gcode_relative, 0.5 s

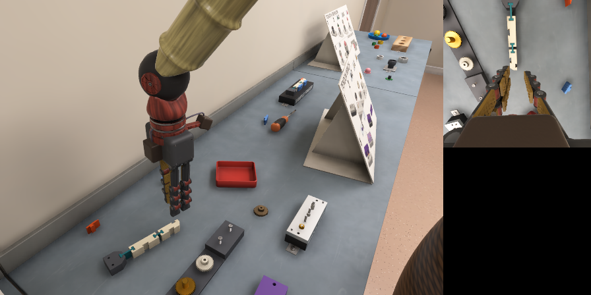R 660 -91 84, 1 0 -100, 82 -57 1, 29. Camera 456 343 537, 19 -81 -56, -97 -24 2

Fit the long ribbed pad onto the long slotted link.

G91 G1 X-32.8 Y-134.3 Z10.1 A-0.1 B0.3 C7.7 S28.7
